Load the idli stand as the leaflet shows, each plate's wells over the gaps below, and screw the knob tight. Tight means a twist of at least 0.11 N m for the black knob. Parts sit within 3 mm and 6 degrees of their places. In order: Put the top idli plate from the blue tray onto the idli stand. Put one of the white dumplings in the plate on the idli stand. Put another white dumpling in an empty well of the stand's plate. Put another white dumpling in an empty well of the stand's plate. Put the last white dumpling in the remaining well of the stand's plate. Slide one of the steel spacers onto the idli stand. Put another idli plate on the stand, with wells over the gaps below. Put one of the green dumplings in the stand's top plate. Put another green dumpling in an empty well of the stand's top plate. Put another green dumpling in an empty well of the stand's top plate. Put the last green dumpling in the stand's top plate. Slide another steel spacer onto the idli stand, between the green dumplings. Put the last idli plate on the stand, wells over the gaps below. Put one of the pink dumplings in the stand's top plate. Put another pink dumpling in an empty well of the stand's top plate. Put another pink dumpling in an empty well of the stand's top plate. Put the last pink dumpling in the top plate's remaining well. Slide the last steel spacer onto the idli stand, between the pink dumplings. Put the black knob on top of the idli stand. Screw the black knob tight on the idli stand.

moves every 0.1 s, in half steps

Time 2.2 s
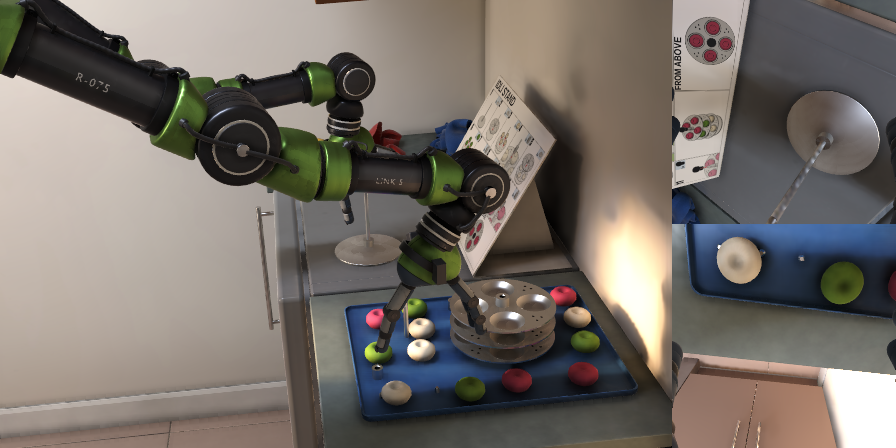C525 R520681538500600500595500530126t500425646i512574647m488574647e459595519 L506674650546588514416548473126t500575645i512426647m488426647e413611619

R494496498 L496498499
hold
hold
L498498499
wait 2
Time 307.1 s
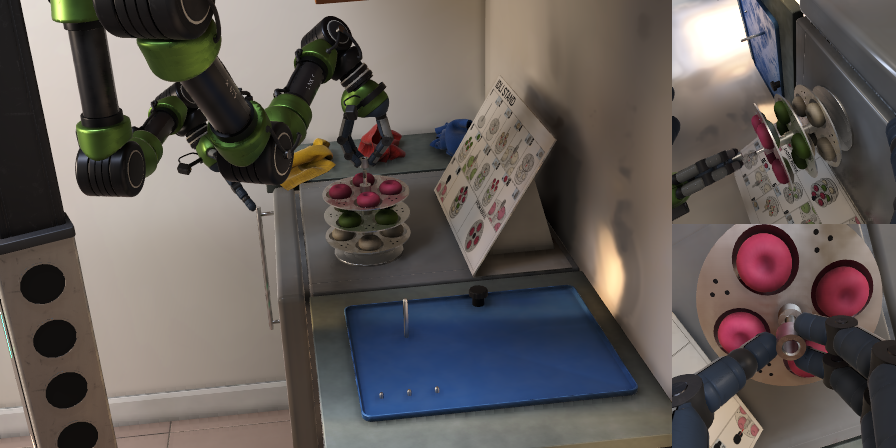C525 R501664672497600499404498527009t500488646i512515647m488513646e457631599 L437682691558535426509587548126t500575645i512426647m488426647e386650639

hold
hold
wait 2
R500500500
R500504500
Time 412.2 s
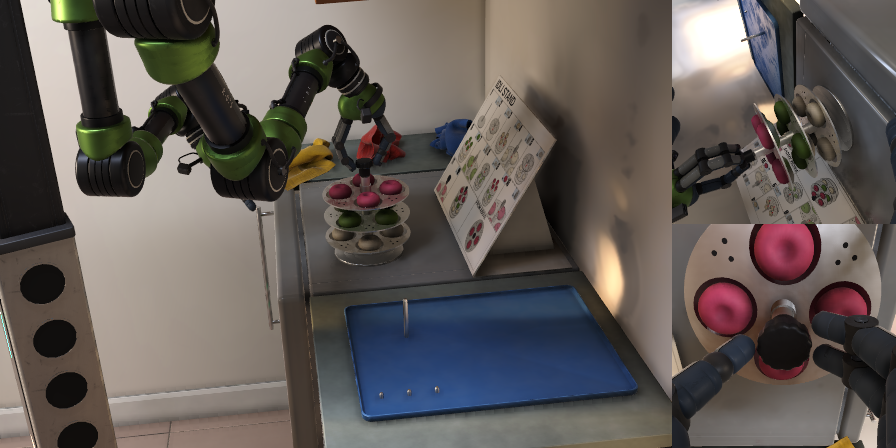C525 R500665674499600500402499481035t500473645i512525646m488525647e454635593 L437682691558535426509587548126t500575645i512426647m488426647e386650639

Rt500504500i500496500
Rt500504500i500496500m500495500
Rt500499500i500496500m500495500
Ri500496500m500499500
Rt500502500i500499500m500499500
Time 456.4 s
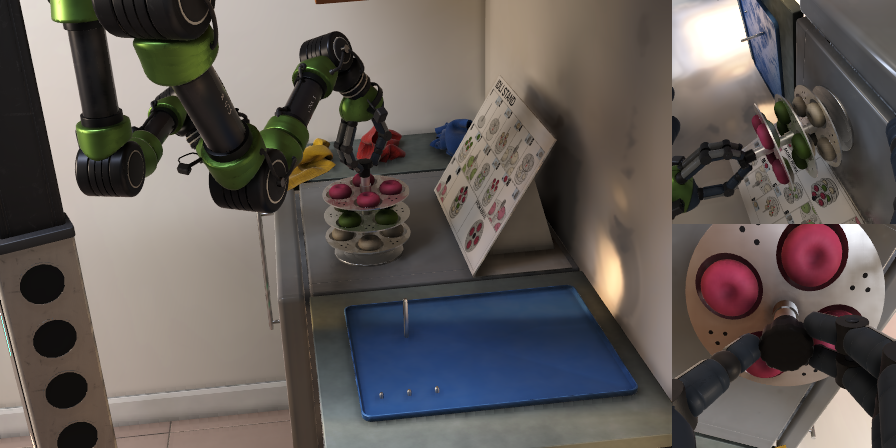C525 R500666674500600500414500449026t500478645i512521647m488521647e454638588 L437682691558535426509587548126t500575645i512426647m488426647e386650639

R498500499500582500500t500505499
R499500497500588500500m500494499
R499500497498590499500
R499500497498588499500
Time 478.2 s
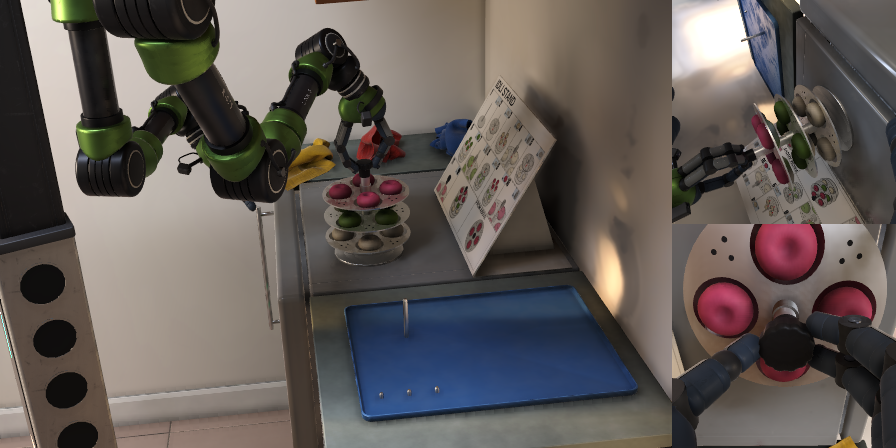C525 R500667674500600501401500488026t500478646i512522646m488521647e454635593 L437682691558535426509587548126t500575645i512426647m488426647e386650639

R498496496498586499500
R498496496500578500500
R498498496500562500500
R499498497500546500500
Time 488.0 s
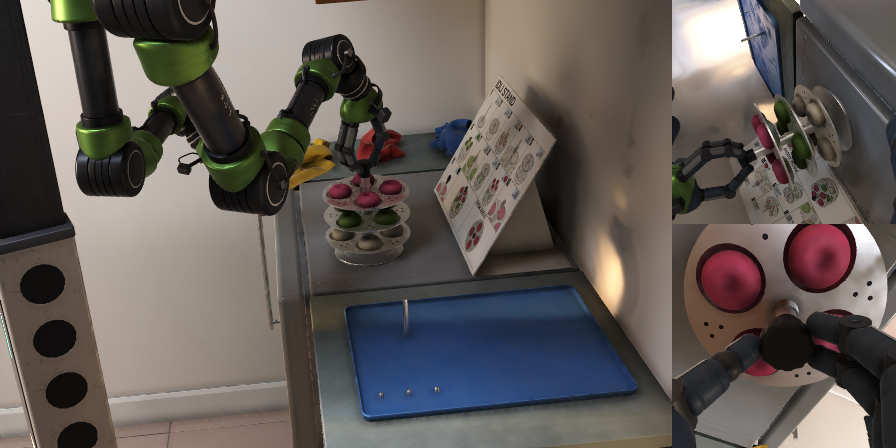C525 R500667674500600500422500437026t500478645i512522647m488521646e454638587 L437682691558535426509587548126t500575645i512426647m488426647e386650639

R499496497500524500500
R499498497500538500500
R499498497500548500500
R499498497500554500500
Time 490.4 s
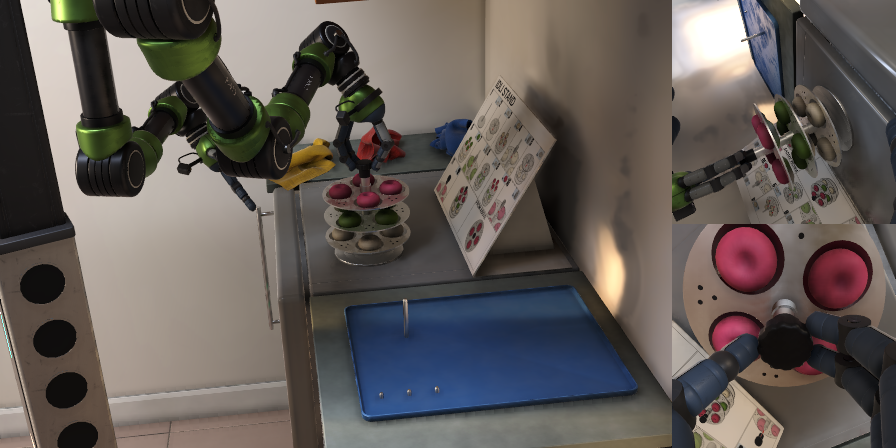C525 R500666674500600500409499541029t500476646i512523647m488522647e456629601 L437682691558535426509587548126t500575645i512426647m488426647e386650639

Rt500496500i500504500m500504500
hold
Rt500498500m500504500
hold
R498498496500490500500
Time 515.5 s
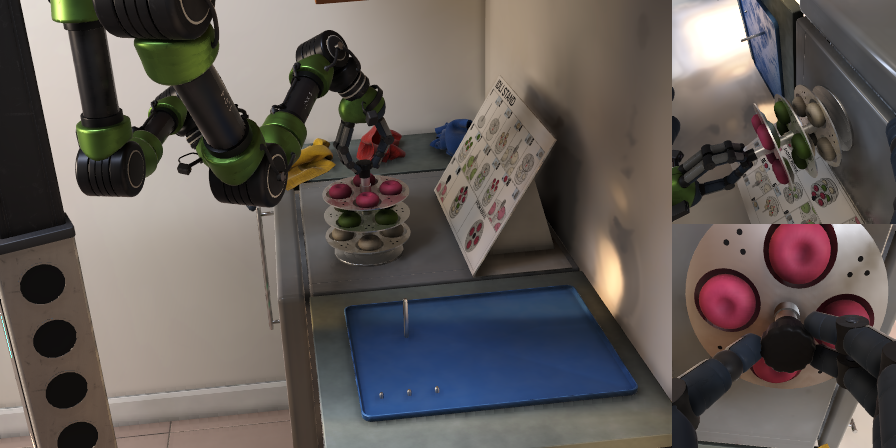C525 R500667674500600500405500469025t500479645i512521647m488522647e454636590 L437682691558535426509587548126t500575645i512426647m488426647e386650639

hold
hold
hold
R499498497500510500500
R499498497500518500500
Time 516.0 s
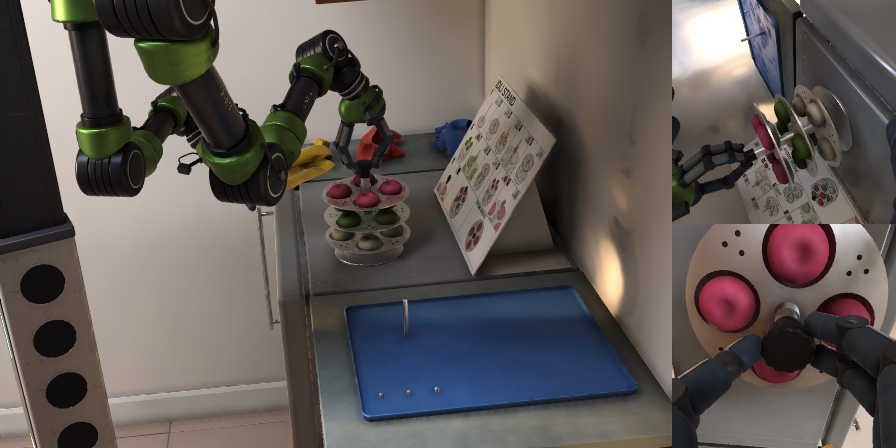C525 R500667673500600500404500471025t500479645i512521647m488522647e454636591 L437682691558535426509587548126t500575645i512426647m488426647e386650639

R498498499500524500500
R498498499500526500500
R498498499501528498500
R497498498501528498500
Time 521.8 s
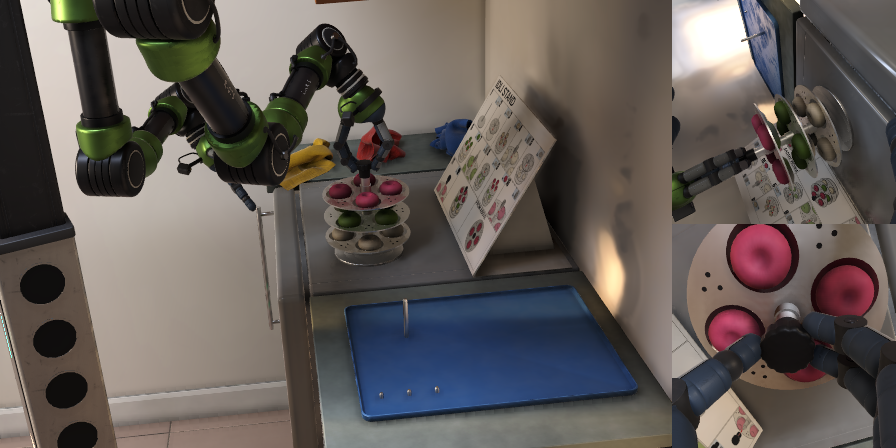C525 R500667673501600499404501527025t500479645i512520647m488522647e455631599 L437682691558535426509587548126t500575645i512426647m488426647e386650639

R499498497500512500500
R499500497500510500500
R499500497502508501500
R499500497502508501500
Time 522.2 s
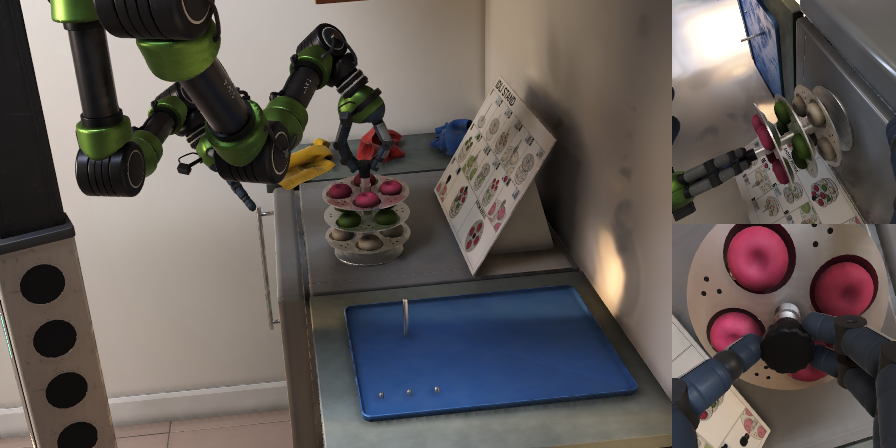C525 R500667673500600499405501532025t500479645i512520647m488522647e455631599 L437682691558535426509587548126t500575645i512426647m488426647e386650639

R499500497500508500500
hold
hold
hold
hold
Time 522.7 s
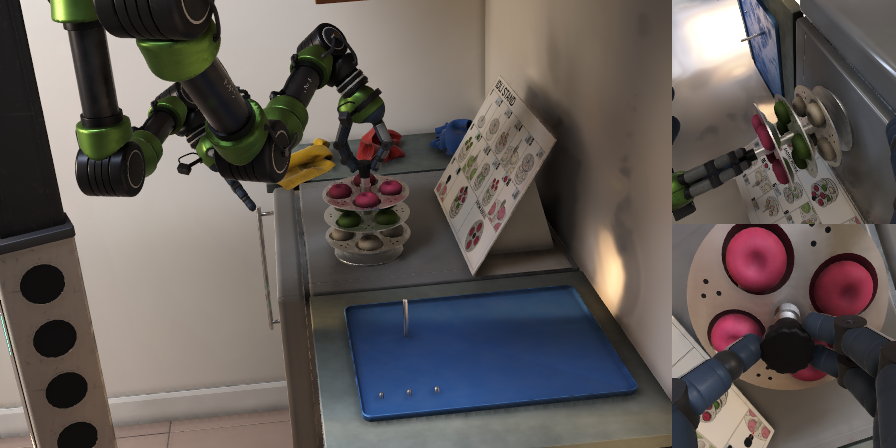C525 R500667673500600499406501534025t500479645i512520647m488522647e456630600 L437682691558535426509587548126t500575645i512426647m488426647e386650639

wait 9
Rt500509497i500494498m500491497
Rt500504499i500498499m500496499
Rt500499500i500501500m500501500
Rt500498500i500502500m500502500
Rt500497500i500503500m500503500
Rt500496500i500504500m500504500
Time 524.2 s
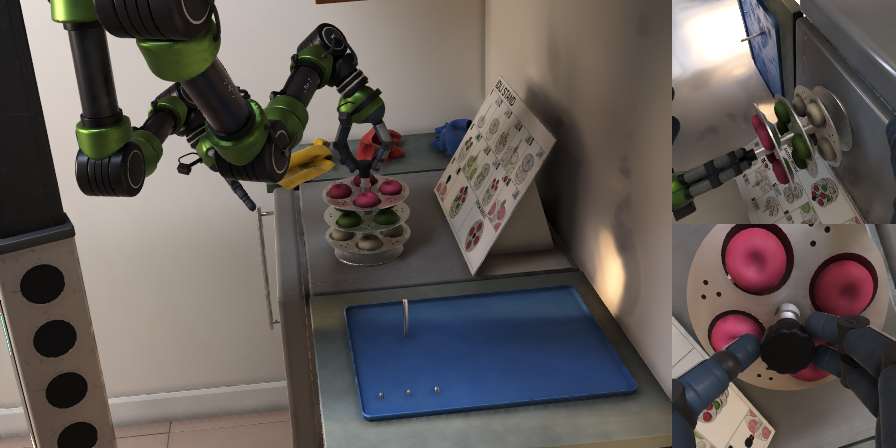C525 R500667673500600499406501534029t500477646i512522647m488525647e456630600 L437682691558535426509587548126t500575645i512426647m488426647e386650639

R498498499t500489500i500512500m500510500
Rt500491500m500507500
Ri500507500m500504500
hold
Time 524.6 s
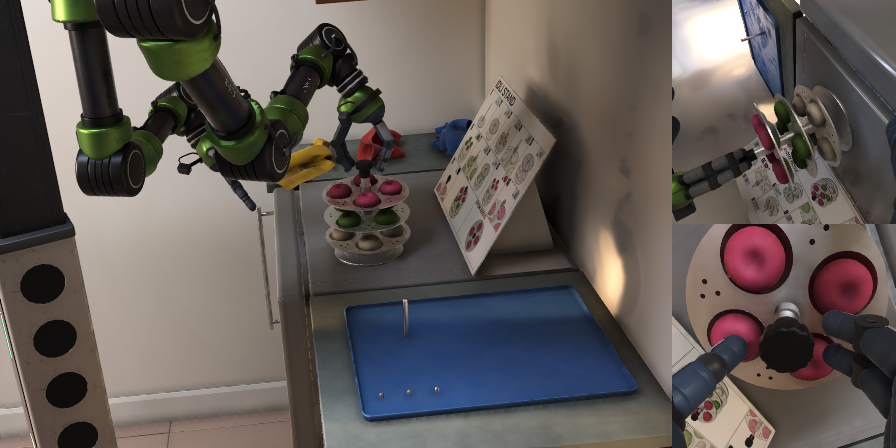C525 R500667673500600499406501535048t500468646i512532647m488532647e456630600 L437682691558535426509587548126t500575645i512426647m488426647e386650639

hold
hold
R500492496
R500482496502500501500t500499500m500501500
R500468496
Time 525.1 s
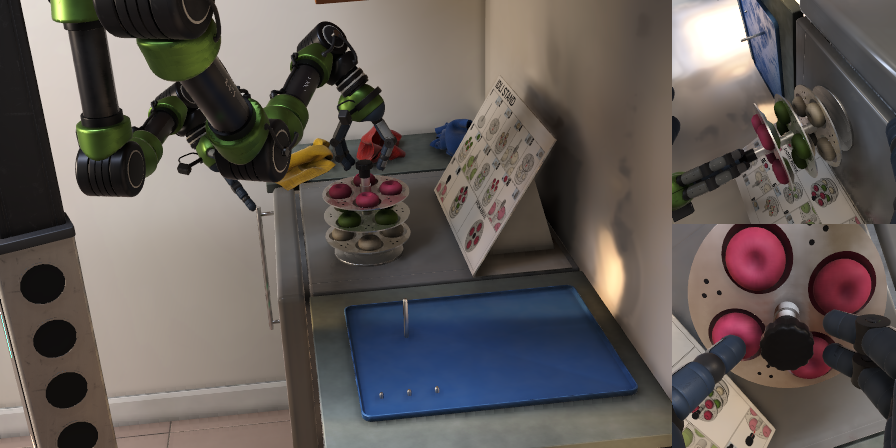C525 R500666673500600499406501535049t500467646i512532647m488532647e456630600 L437682691558535426509587548126t500575645i512426647m488426647e386650639

R500456496502498501500i500501500
R503454490t500499500m500501500
R510458480t500498500i500502500m500502500
R519470465502500501500
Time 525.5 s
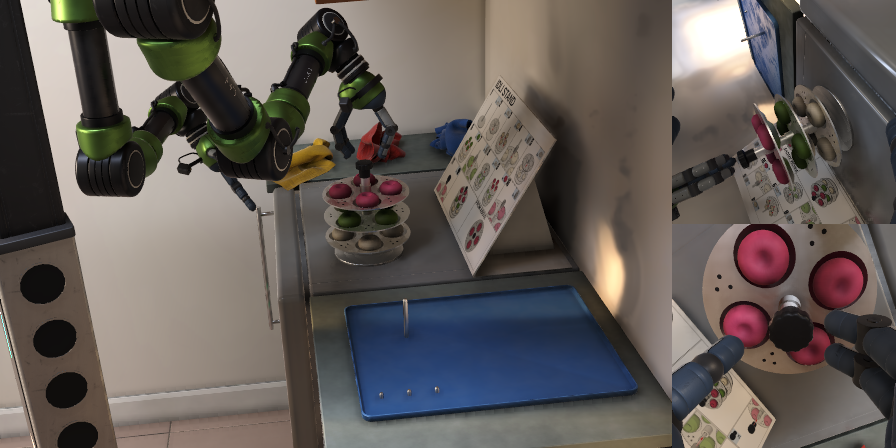C525 R501659672500600500406500534051t500465646i512533647m488533647e456630600 L437682691558535426509587548126t500575645i512426647m488426647e386650639

R529480447t500497500i500503500m500503500
R538490432500502500500
R545494420500504500500t500497500i500503500m500503500
R549498413
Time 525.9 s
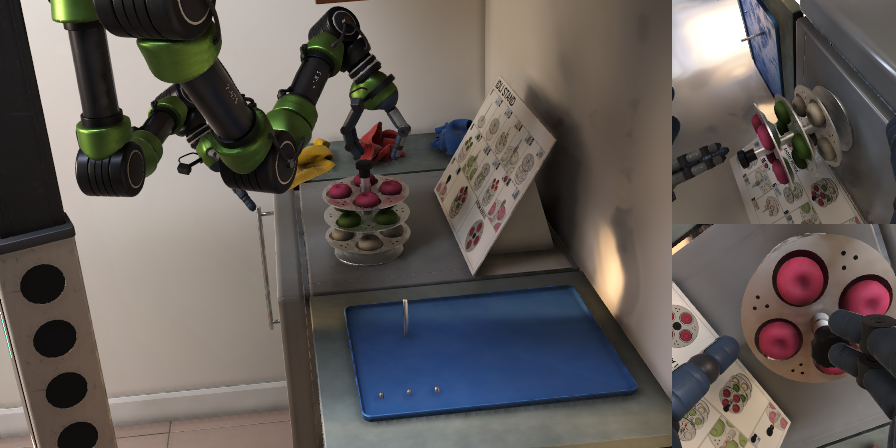C525 R507657662500600500406500535056t500463646i512536647m488536647e458633595 L437682691558535426509587548126t500575645i512426647m488426647e386650639

R551500410500504500500t500497500i500503500m500503500
R553502411500504500500t500498500
R556506410500506500500t500498500i500503500m500503500
R559508409501506498500m500502500
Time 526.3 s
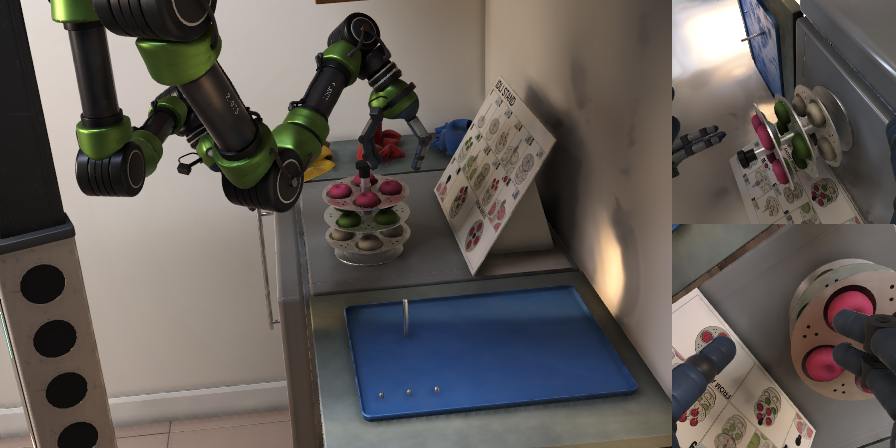C525 R516658648499600501407499537061t500460646i512538647m488539647e460637587 L437682691558535426509587548126t500575645i512426647m488426647e386650639

R559510405498506499500t500498500i500503500m500502500
R560510403498506499500i500502500
R559510400498508499500t500497500i500502500m500502500
R562510400500508500500m500502500
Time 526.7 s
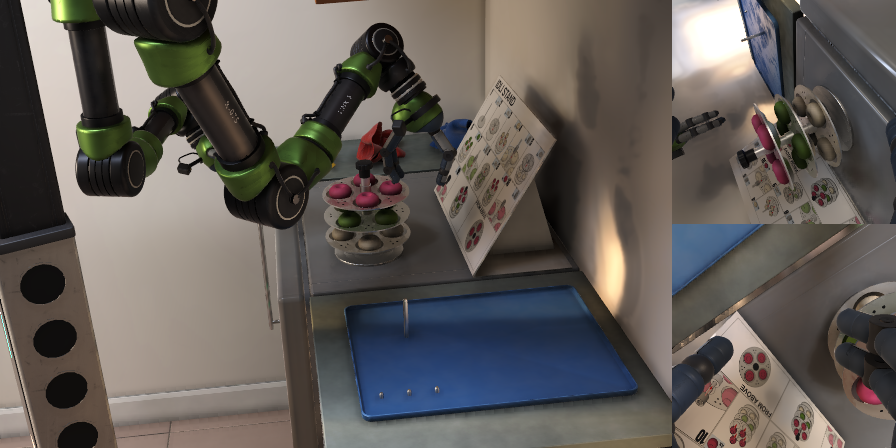C525 R525660634500600500409500541065t500458646i512541647m488540647e461640579 L437682691558535426509587548126t500575645i512426647m488426647e386650639

R562510400501508498500t500497500i500502500m500503500
R562510400500508500500
R564510401500508500500t500498500i500503500m500503500
R565510399498510499500m500502500
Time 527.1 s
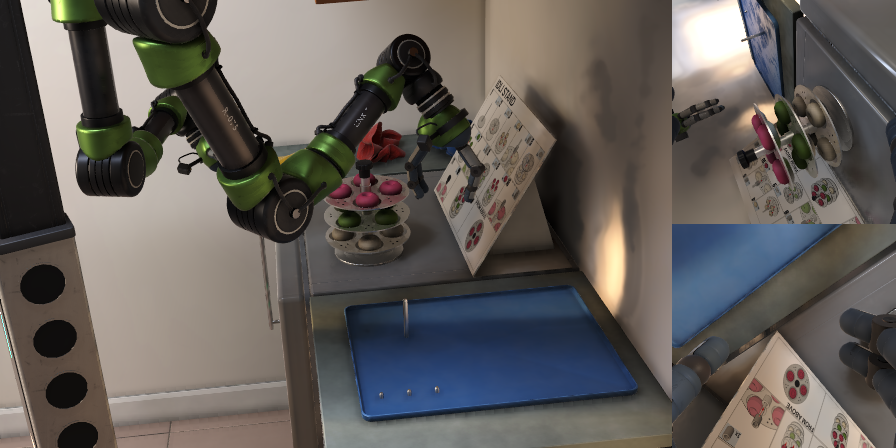C525 R535661618499600501411499545070t500456646i512543647m488543647e463642572 L437682691558535426509587548126t500575645i512426647m488426647e386650639

R565512399498510499500t500498500i500503500m500502500
R561510401499508497500
R558510407501508498500t500498500m500502500
R549508418
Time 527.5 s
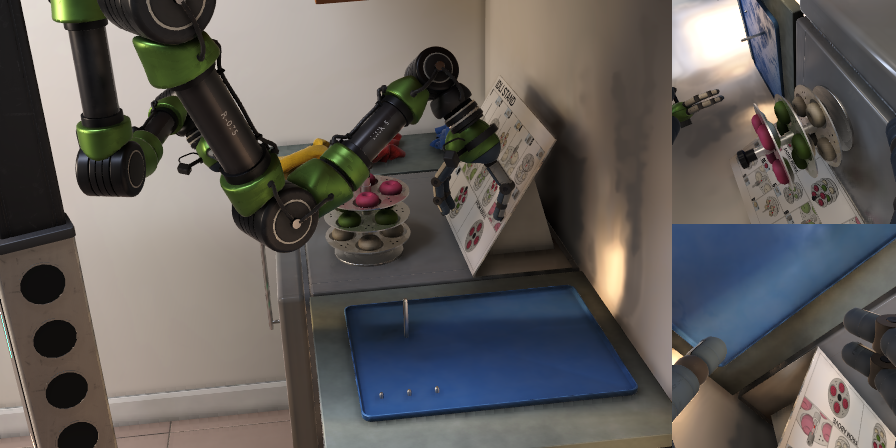C525 R545663604500600501413500549073t500454646i512545647m488545647e465643566 L437682691558535426509587548126t500575645i512426647m488426647e386650639

R541508431500506500500
R531506448
R524504463
R515502479
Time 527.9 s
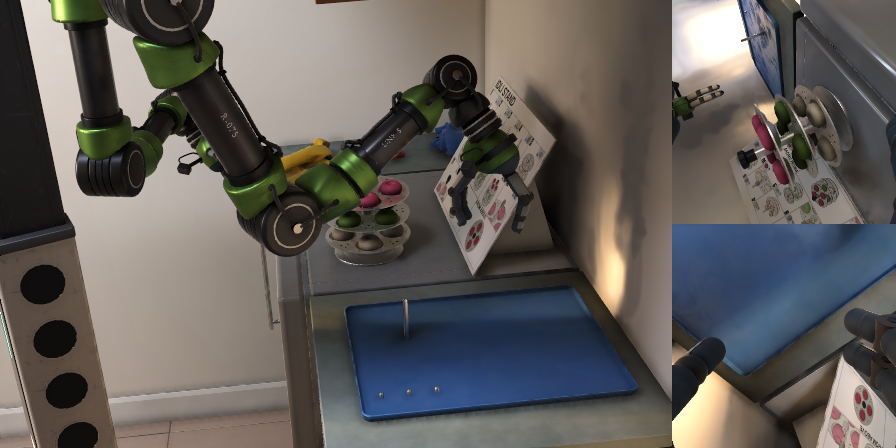C525 R550664596500600501414499550074t500454646i512545647m488545647e467643564 L437682691558535426509587548126t500575645i512426647m488426647e386650639

hold
hold
hold
hold
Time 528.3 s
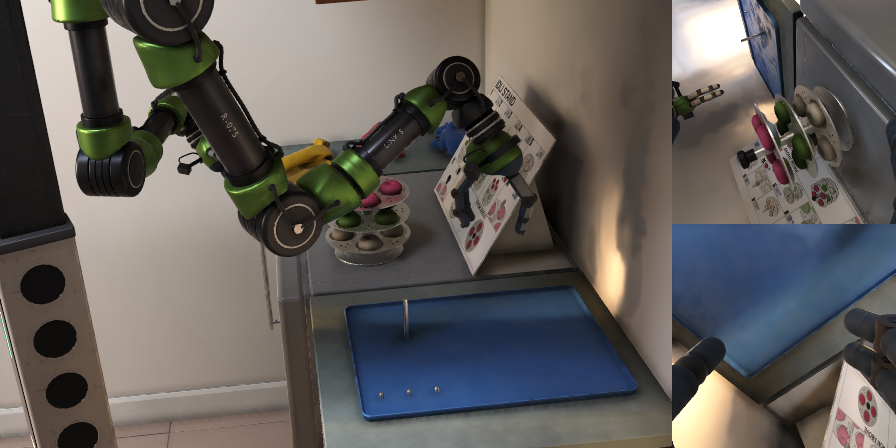C525 R551664595500600500414500551074t500454646i512545647m488545647e467643563 L437682691558535426509587548126t500575645i512426647m488426647e386650639

hold
hold
hold
hold
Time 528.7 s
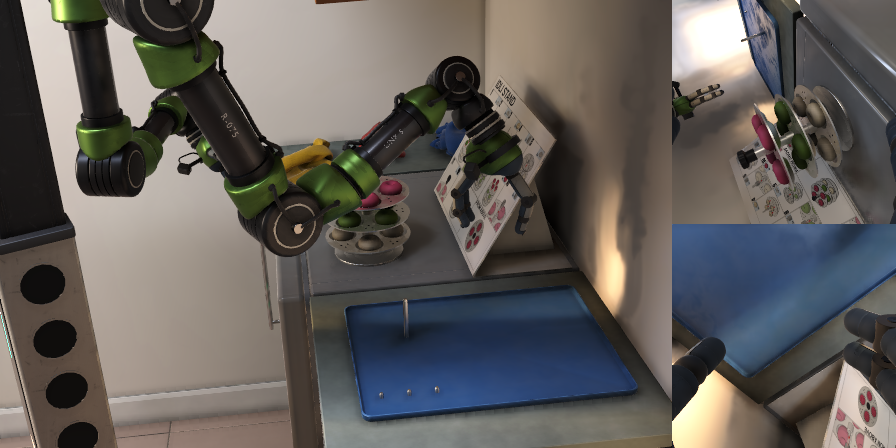C525 R551664595500600500414500551074t500454646i512545647m488545647e467643563 L437682691558535426509587548126t500575645i512426647m488426647e386650639

done
